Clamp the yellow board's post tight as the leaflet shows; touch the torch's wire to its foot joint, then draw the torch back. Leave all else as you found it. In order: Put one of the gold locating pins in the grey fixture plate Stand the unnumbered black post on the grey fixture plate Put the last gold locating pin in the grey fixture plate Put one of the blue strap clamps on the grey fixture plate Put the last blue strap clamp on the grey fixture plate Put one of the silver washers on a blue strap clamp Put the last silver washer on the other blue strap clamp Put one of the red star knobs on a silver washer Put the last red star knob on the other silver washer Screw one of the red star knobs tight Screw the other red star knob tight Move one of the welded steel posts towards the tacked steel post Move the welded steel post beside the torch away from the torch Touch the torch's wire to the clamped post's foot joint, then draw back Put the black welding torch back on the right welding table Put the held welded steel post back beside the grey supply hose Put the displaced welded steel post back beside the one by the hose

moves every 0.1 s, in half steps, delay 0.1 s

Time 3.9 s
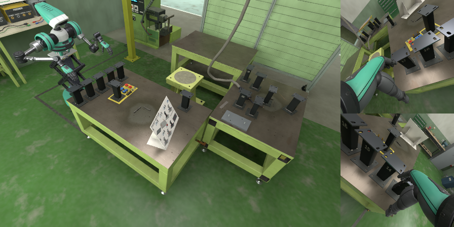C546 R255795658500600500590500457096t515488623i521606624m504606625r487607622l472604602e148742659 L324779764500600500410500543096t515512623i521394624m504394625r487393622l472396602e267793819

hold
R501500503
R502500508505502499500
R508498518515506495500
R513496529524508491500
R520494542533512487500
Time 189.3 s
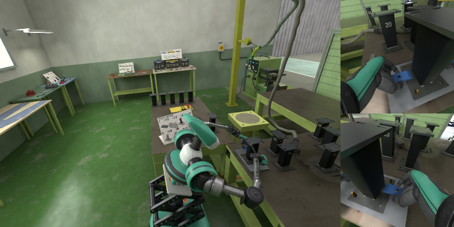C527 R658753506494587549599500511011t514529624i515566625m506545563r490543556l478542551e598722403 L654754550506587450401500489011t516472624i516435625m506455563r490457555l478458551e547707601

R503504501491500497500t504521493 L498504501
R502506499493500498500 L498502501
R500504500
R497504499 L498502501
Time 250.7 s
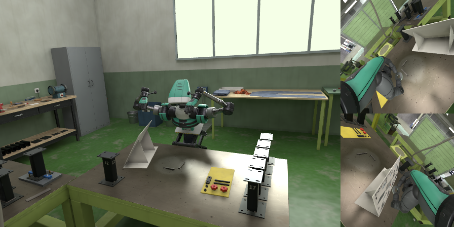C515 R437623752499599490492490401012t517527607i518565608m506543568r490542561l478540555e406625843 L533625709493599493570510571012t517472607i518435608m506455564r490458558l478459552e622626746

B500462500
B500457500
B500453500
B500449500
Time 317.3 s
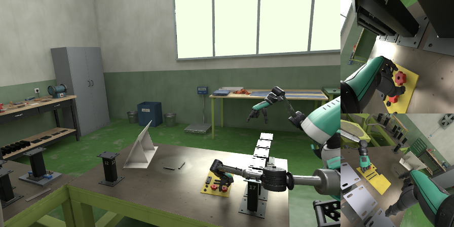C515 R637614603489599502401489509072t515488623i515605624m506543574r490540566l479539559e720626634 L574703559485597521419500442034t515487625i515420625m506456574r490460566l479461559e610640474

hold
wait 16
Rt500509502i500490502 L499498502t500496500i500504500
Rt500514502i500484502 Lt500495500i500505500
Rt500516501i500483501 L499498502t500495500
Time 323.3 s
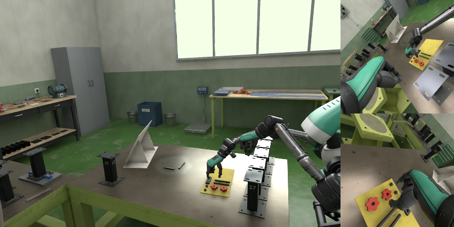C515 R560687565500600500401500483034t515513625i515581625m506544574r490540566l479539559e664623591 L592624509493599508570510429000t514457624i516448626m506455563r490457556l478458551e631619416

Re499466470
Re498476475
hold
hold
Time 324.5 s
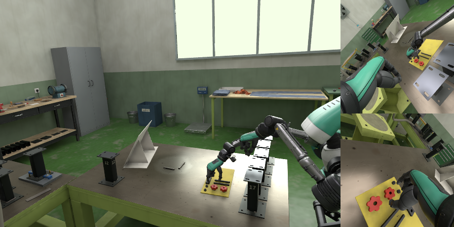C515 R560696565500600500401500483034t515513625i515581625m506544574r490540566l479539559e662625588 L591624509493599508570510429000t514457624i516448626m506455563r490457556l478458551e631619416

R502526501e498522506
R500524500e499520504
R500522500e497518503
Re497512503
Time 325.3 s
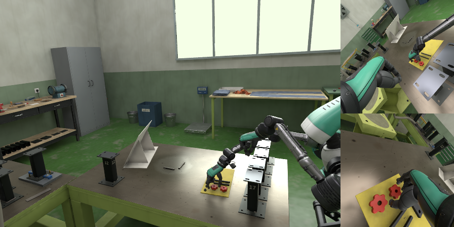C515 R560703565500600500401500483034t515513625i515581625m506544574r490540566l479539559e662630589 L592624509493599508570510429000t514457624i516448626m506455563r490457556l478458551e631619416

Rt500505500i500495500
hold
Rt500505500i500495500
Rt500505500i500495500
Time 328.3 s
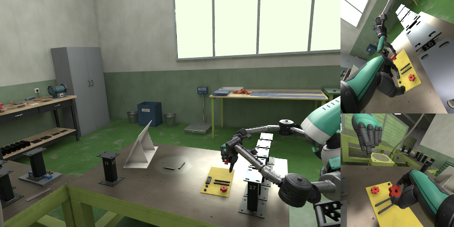C515 R589668589478587456413462469018t515524624i516569625m506545563r490543556l478542551e703639632 L578662544485598515457507410033t515487624i515420625m506456574r490460565l479461559e612633445

R604430550492492504500 L477574562497570513500
R606426544 L480574556497566513500
R604418534510512490500 L484578544497550510500e498524597
R600414523525532482500 L490580531499530507500e502524564
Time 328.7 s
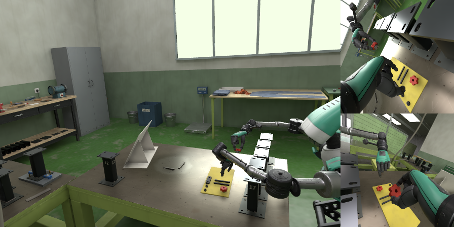C515 R610653598477587456413461470018t515524624i515569625m506545563r490543556l478542551e723636636 L575678556486597520422501437033t515487624i515420625m506456574r490460566l479461559e609639467

R595404514535546477500 L496568515
R590402510536550475500 L499556504
R582404511534548474500 L499532502
R571414512532544477500
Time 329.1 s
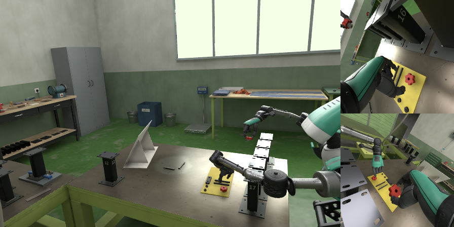C515 R628635602481597484402480493018t515524624i515569625m506545563r490543556l478542551e735627635 L574689558485597521419501441033t515487624i515420625m506456574r490460566l479461559e609644471

R555430509525534482500
R540450505519524487500
R523474501510512490500
R508490499 L500500500
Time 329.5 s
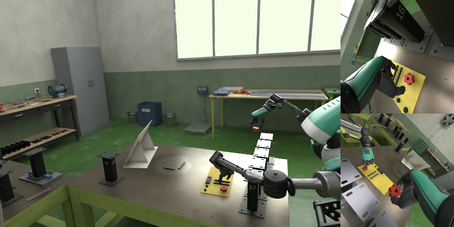C515 R637624604489599501401489509018t515524624i515569625m506545563r490543556l478542551e734621634 L574689558485597521419500441033t515487624i515420625m506456574r490460566l479461559e609644471

Rt502511498i501489498
Rt501506499i500493499
Rt501505499i500495499l501500501
Rm500500501r500500501
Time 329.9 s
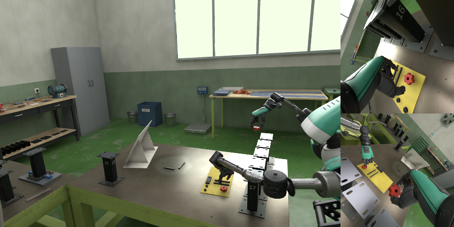C515 R637624604490599501401490509018t515524624i515569625m506545563r490543556l478542551e733620634 L574690558485597521419500441033t515487624i515420625m506456574r490460566l479461559e609644471

hold
Rm500499502l500500501 Le499482502
Le499468502
Le500460503
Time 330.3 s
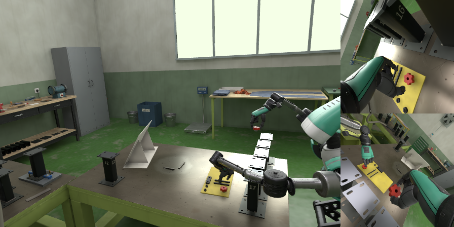C515 R637624604490599501401490509018t515523624i515569625m506544565r490543557l478542552e733620633 L574689558485597521419500441033t515487624i515420625m506456574r490460566l479461559e609641471

Le501460506
Le502460507
R500500500 Le504464508
Le505464509
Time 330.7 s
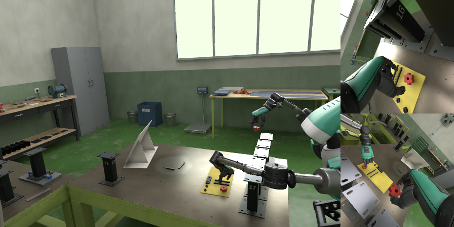C515 R637624604490599501401490509018t515523624i515569625m506544565r490543557l478542552e733620634 L574690558485597521419500441033t515487624i515420625m506456574r490460566l479461559e610633472

Le505470509
hold
hold
hold
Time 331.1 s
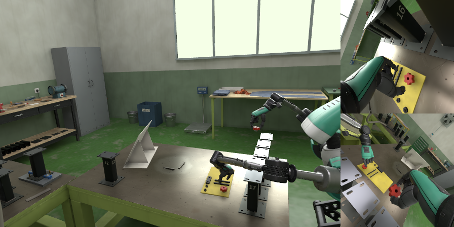C515 R637624604490599501401490509018t515523624i515569625m506544565r490543557l478542552e733620634 L574689558485597521419500441033t515487624i515420625m506456574r490460566l479461559e611629473

L500526503
L499552507e494546508
L499560507e495554506
L497546503e496544502
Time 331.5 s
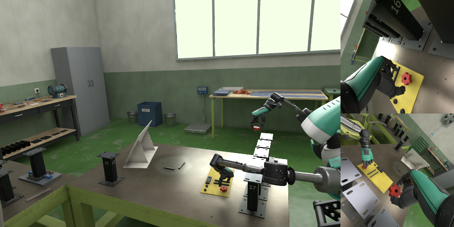C515 R637624604490599501401490509018t515523624i515569625m506544565r490543557l478542552e733620634 L574696559485597521419500441033t515487624i515420625m506456574r490460566l479461559e610633474

L500534500e497530500
L501530498e499526502
L501516498e498514499
hold
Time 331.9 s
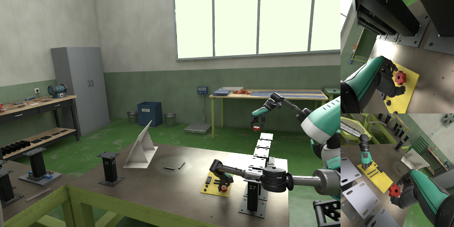C515 R637624604490599501401490509018t515523624i515569625m506544565r490543557l478542552e733620634 L573703559485597521419500441033t515487624i515420625m506456574r490460566l479461559e610640474

Rt499505499r500499501
hold
L500500500
Lt500495500i500505500
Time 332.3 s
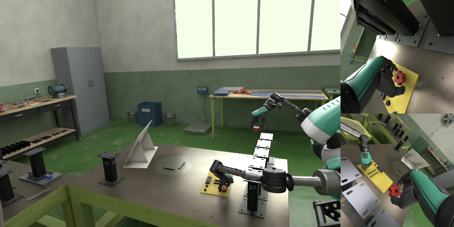C515 R637624604490599501401490509018t515523624i515569625m506544565r490542558l478542552e733620634 L574703559485597521419500441033t515487624i515420625m506456574r490460566l479461559e610641474

hold
Lt500495500i501505500
Lt500496500i501505500
Lt500496500i500505500
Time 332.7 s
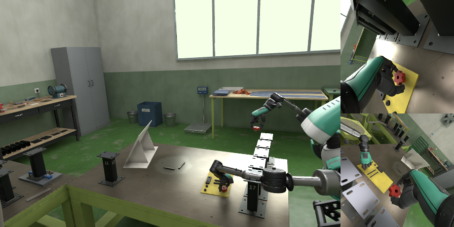C515 R637624604490599501401490509018t514523624i515569625m506544565r490542558l478542552e733620634 L574704559485597521419500441025t515481624i515426625m506456574r490460566l479461559e610641474

Lt500496500i500505500
Lt500496500i500505500
Lt500496500i500505500
Lt500498499i500503499
Lt500493498i501507498m500500498r500500498l500499498
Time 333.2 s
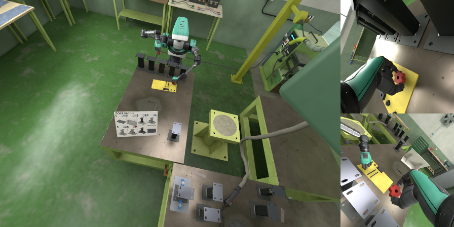C558 R501784650502599490517490402018t514523624i515569625m506544565r490542558l478542552e448780735 L561863600484597480578500437020t515479625i515430626m507456574r490460566l479461559e634801657

Lt500494499i501506499m500500497r500500497l500500497
Lt500493499m500500497
Li500506499m500500497r500500497l501500498
L501496502m500500497r500500497l501499498
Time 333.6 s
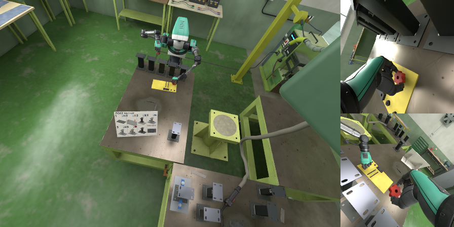C558 R501784650502599490517490402018t514523624i515569625m506544565r490542558l478542552e448780735 L561863600484597480578500437019t515478624i516431626m507456571r490460563l479461557e634801657

L500484500m500500497l501499498
L500466500e504496499
L500442503m500500497r500499498l500499498
L505424504500498500500
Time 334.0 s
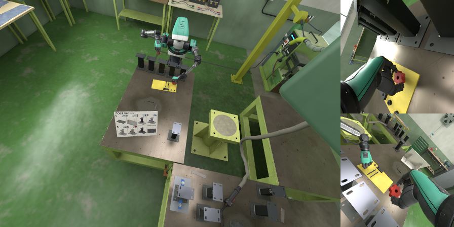C558 R501784650502599490517490402018t514523624i515569625m506544565r490542558l478542552e448780735 L561859600484597480578500437019t515478624i515431625m507456568r490460560l479460554e635800658

L520402511505484504500
L541392520510470510500r499499499e582452522
L559388527513458515500t501493499i501507498e608450538
L567390528513452515500t501491499i501508498m500499499r499499499l500500499
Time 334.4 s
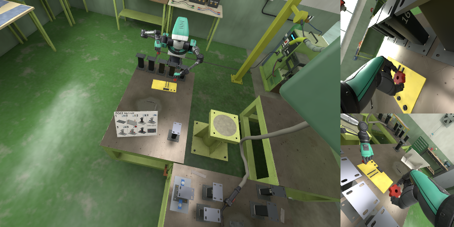C558 R501784650502599490517490402018t514523624i515569625m506544565r490542558l478542552e448780735 L566840603482597481586506449019t515478624i515431625m507456566r490459559l479459553e649791662

L565394530510444507500t501490498i502510498m500499498r500499498l500499499
L560402529506440498500t501488498i502511498
L558408533503436490500t501487497i502512497m500500498r500499498l500499499e572442567
Rt501505499i501494498 L558410540501434487500t501486497i501514496e560436570
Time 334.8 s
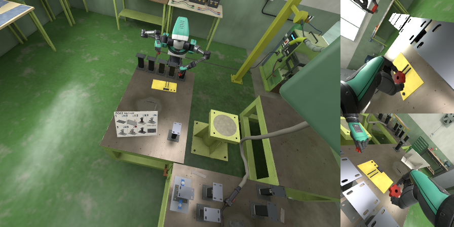C558 R501784650502599490517490402018t514523624i515569625m506544565r490542558l478542552e448780735 L579820609486597480598511486018t516477624i516432625m507455564r490458557l478458552e667781674

L559412549500432490500
L557412555499432496500e553472568
L555416559498432497500i502513497e548500554
L553418558498432497500e535508539
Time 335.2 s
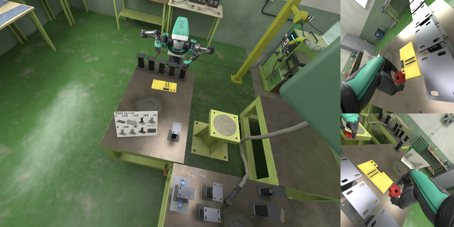C558 R501784650502599490517490402019t515523624i515569625m506544565r490542558l478542552e448780735 L591802619502597477595506532018t516477624i515432625m507455563r490457556l478458551e679775688

Re501494504 L550422553498436497500e520504525
L546430548498442497500e510500515
L537444538500454497500e502494506
L527460525500466497500e497494500
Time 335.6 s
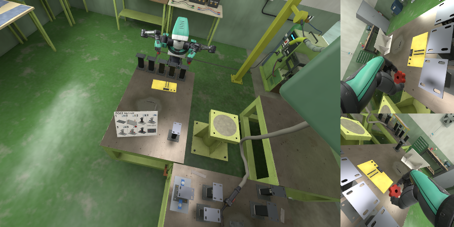C558 R501784650502599490517490402019t515523624i515569625m506544565r490542558l478542552e448779736 L600789628512597477576506564018t516477624i515432625m507455563r490457556l478458551e682776692

L513476511500482497500e495498493
L503492505
Lt500491498i501509498
Lt500494499i501505499
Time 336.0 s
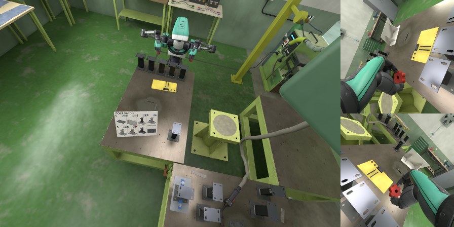C558 R501784650502599490517490402019t515523624i515569625m506544565r490542558l478542552e448780736 L604784631516596479565506576018t516477624i515432625m507455563r490457556l478458551e681775691

Lm500500501r500500501l500501501
Lm500500502 B500499500
Lt500494499l501501501 B499494500
B498487500
